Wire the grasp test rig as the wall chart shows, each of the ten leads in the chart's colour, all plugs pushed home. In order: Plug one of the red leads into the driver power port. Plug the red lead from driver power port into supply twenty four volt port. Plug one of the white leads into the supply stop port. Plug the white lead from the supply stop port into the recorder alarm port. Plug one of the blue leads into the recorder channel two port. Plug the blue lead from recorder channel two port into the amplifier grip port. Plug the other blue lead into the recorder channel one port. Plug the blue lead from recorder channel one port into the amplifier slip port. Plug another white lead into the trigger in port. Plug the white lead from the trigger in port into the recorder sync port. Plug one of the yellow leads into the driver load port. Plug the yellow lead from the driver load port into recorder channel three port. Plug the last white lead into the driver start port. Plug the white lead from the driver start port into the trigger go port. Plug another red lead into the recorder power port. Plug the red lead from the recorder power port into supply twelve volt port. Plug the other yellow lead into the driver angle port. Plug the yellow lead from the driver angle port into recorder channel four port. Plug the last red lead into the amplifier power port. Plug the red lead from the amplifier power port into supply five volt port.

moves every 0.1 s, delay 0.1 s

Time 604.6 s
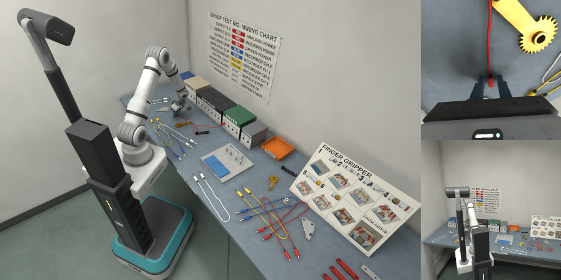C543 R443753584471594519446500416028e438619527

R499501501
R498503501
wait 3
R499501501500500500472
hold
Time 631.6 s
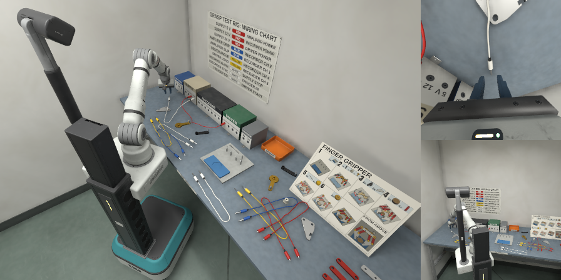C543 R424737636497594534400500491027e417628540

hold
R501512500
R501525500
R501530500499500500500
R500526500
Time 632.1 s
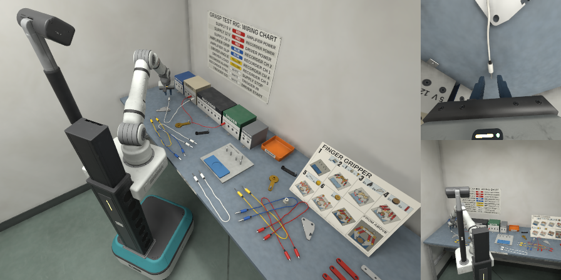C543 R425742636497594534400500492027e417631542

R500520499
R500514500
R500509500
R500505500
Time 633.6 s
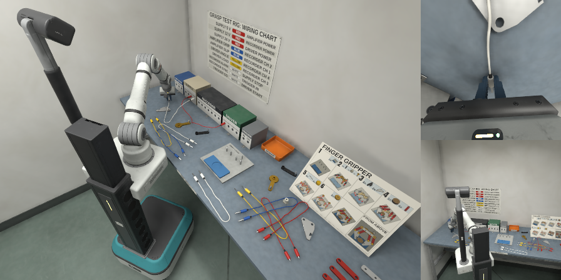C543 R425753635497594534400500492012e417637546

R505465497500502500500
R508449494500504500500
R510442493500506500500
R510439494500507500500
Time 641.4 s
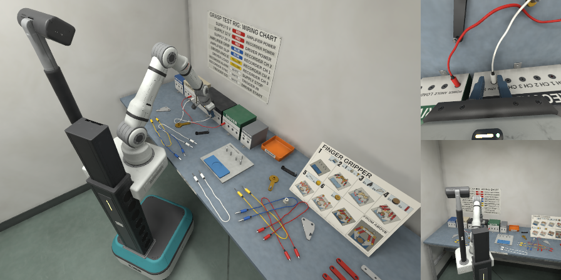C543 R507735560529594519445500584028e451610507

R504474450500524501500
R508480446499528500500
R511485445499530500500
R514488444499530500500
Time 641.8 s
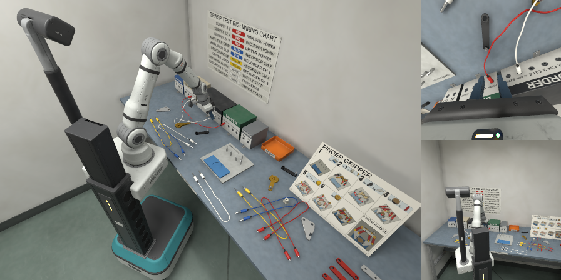C543 R509724538533594507479500598028e444600494

R515490443499530500500
R515491444500531500500
R515492444500531500500
R515493444499530500500
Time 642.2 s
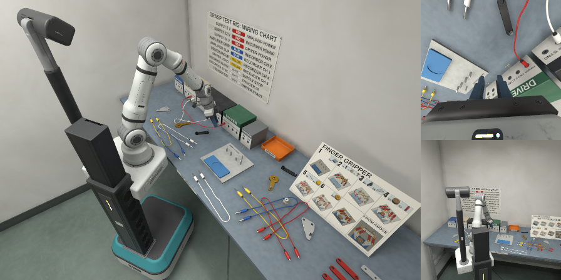C543 R515720514533594493524499597028e443596484

R515493444499530500500
R515494444499531500500
R514496443499531500500
R514499443499530500500
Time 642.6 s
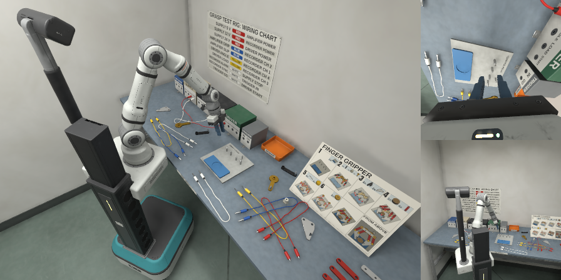C543 R521717489526594479565500576028e445595477

R514501444499530500500
R514502444500530500500
R514504444500531500500
R513506445499531500500
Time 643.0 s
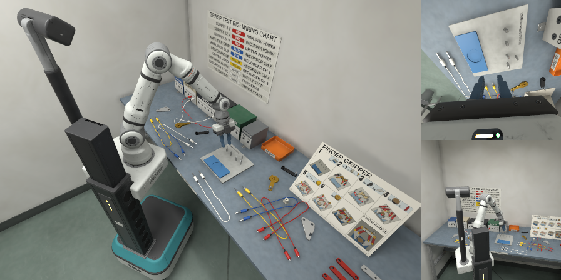C543 R527717465513594470591500540028e451597470

R514507446499530500500
R513509446499530500500
R513511446499530500500
R513513447499530500500
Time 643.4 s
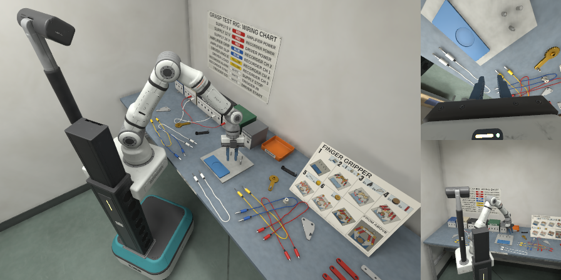C543 R532720441498594467600500495028e462602461

R513514448499530499500
R513514448499529499500
R513514449500529500500
R513514449500529500500
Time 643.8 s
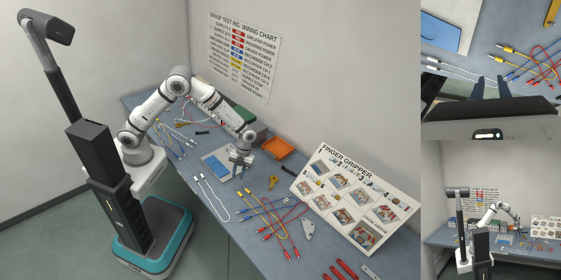C543 R538726418484594471588500452028e474612450

R513514449499529500500
R513514450499529500500
R513514452500528499500
R512513456500525499500
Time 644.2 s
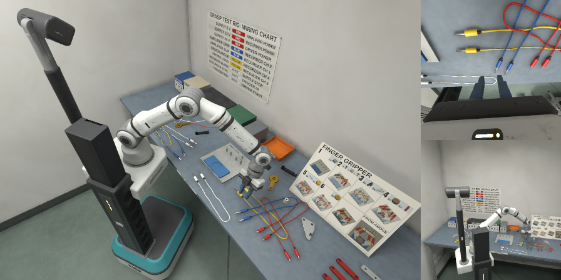C543 R542732399473594479562500422028e484626435

R510510463499518500500
R508508472499511500500
R504504485499505500500
R501501495
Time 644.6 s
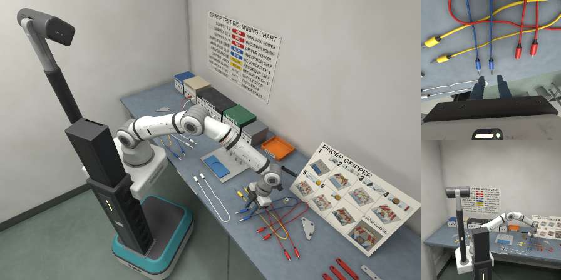C543 R547737382468594488537500407028e489639424

hold
hold
hold
hold
R499512501500501500500
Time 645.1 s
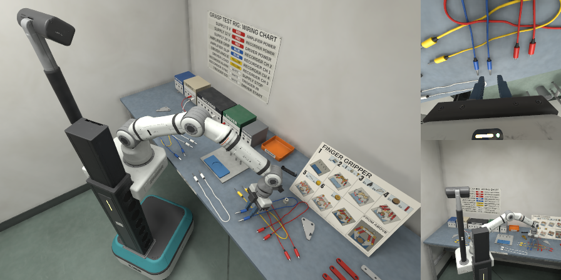C543 R547737381468594488536500407028e490640423

R499525502500502500500
R499530501501502500500
R500527501
R500520501500501500500
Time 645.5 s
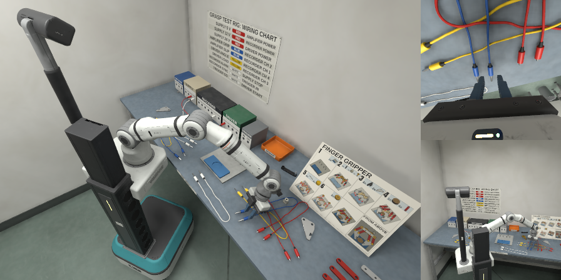C543 R547746382468594489534500406028e492645422

R500515501
R500509500
R500506500
hold
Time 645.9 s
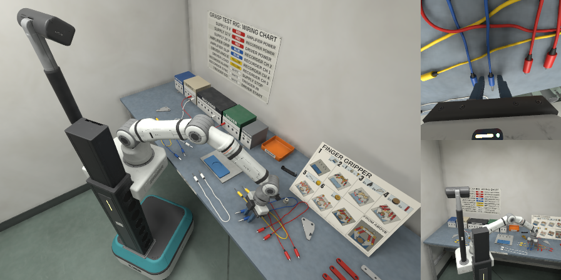C543 R547753382468594489533500406028e493649422

R500501500
R500501500500500500472
hold
hold
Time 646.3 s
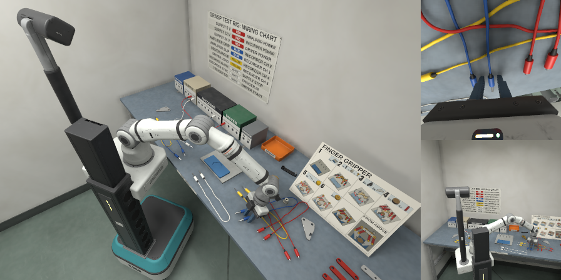C543 R547753382468594489533500406024e493649422

hold
hold
hold
hold
hold
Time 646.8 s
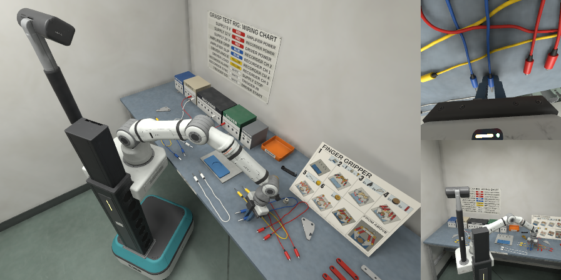C543 R547753382468594489533500406012e493649422

R502484500500499500500
R507467500500497500500
R518454502500491499500
R529450504499485499500
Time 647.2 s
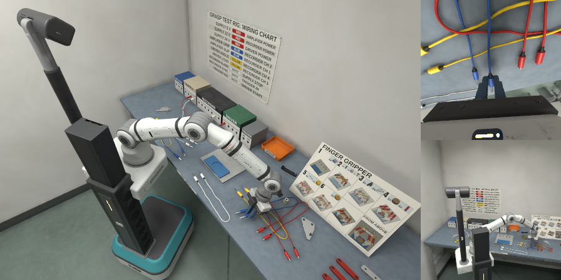C543 R549744382469594488537500407012e492646423

R538451505497480497500
R544453505496477493500
R547454505493476490500
R549455506491476487500
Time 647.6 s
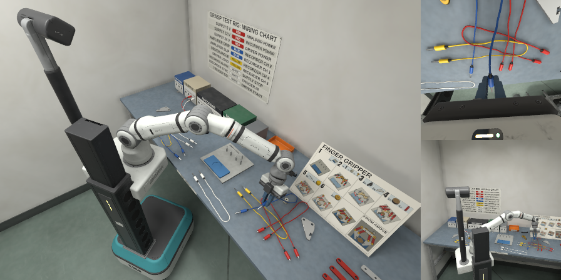C543 R566722384482595475564492423012e493642429

R550454508490476485500
R548453510489476485500
R544450513488476487500
R537448517488477490500
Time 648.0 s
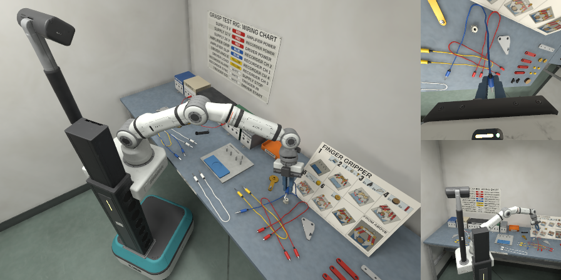C543 R587702387513590459582467454012e491636436

R523446523490477495500
R508444525492478501500
R493443523494479506500
R483443517495479509500
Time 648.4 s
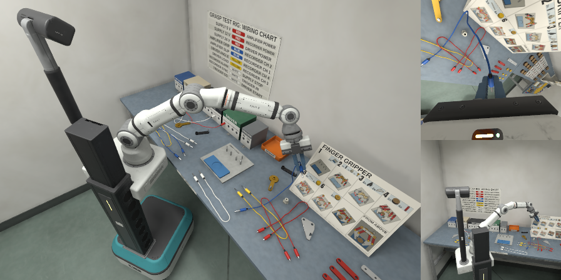C543 R595678397531583455591460489012e487627443

R477443505495479510500
R476443495494479510500
R477444487493478507500
R478444483492478504500
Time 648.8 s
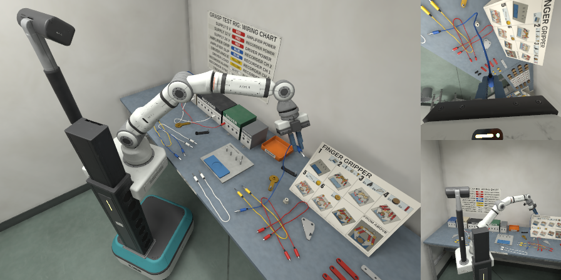C543 R586653399534584458594473523012e477615445

R480441483490479499500
R485442487489480496500
R490452492490483495500
R494464494492488495500
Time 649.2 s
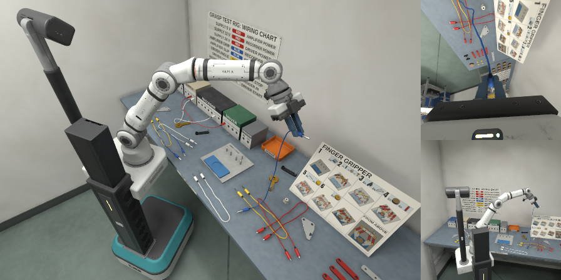C543 R578628392549577459581477554012e464605443

R497470496492490495500
R497470497492490494500
R496469498492491494500
R497468497492491494500
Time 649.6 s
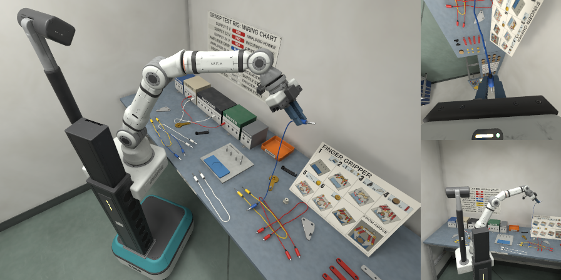C543 R576616391560569459570479568012e456600444

R498460497491491493500
R498452498490492491500
R497456498493496492500
R498466498496499494500
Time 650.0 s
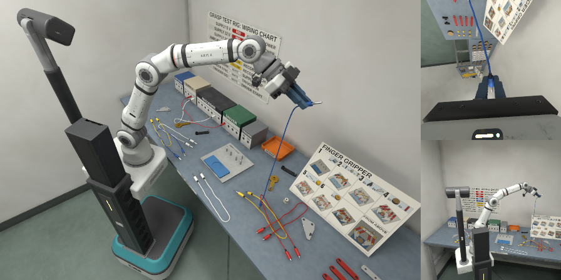C543 R575596390573554459558482580012e450597444

R500482499
hold
R500499500
hold
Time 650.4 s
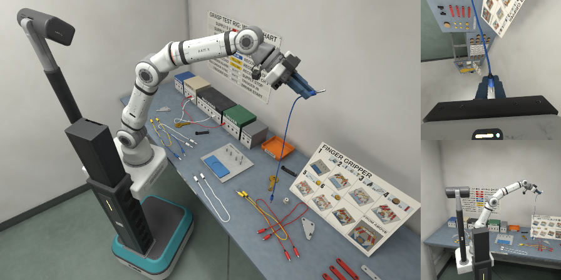C543 R574589389575551458557482580012e450597444

hold
hold
hold
hold
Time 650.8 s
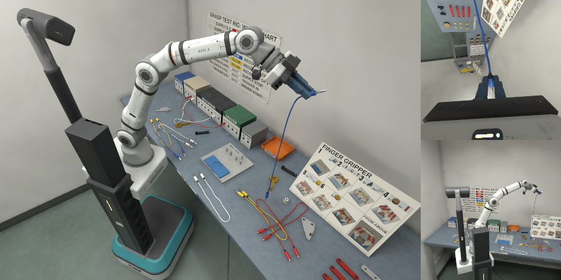C543 R574589389575551458557482580012e450597444

hold
hold
hold
hold
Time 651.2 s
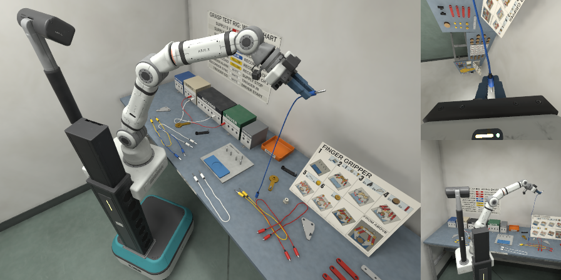C543 R574589389575551458557482580012e450597444

hold
hold
hold
hold
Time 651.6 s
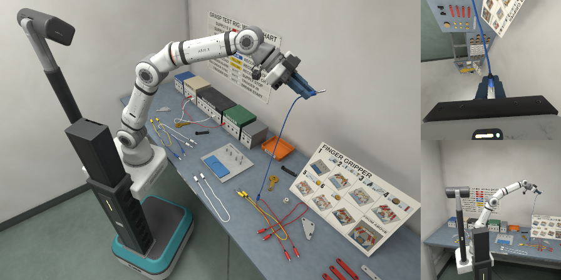C543 R574589389575551458557482580012e450597444

hold
hold
hold
hold
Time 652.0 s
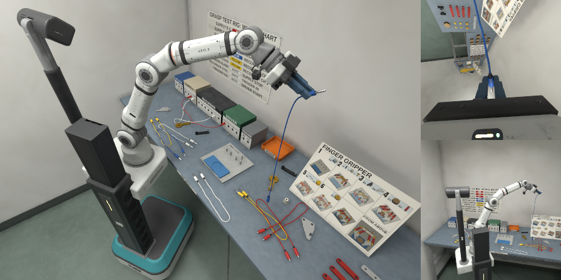C543 R574589389575551458557482580012e450597444

hold
hold
hold
hold
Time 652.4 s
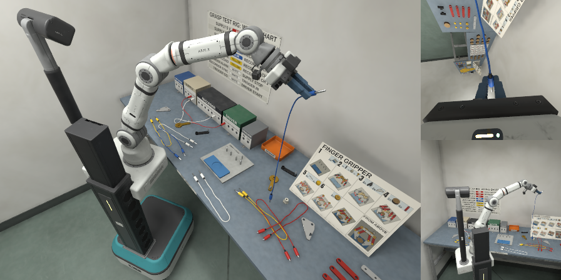C543 R574589389575551458557482580012e450597444

hold
hold
hold
hold
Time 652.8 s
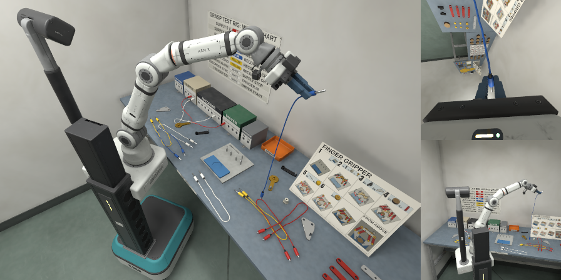C543 R574589389575551458557482580012e450597444

hold
hold
hold
hold
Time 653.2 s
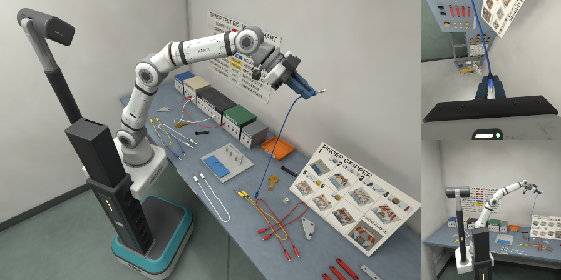C543 R574589389575551458557482580012e450597444

hold
hold
hold
hold
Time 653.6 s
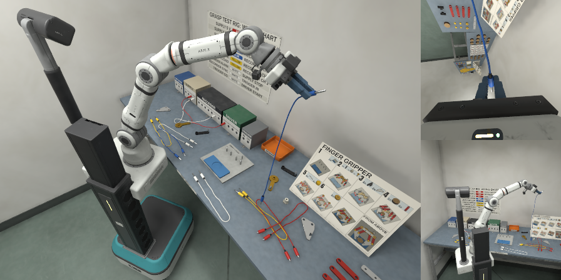C543 R574589389575551458557482580012e450597444

hold
hold
hold
hold
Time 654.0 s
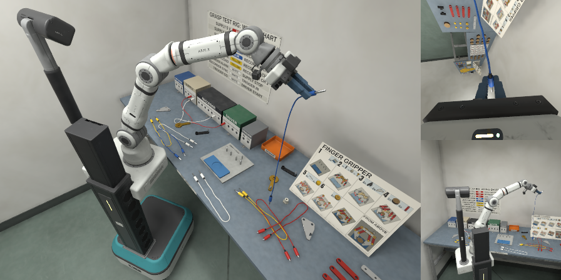C543 R574589389575551458557482580012e450597444

hold
hold
hold
hold
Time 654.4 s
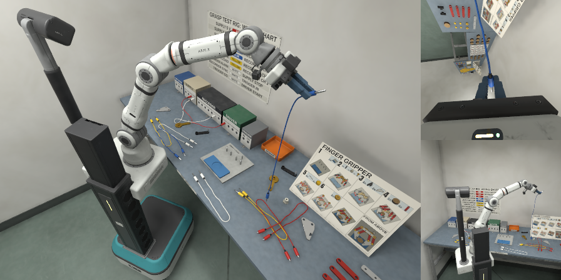C543 R574589389575551458557482580012e450597444

hold
hold
hold
hold
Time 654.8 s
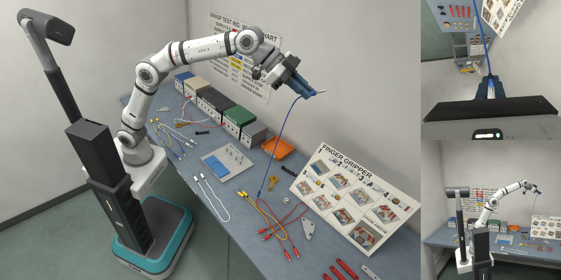C543 R574589389575551458557482580012e450597444

hold
hold
hold
hold
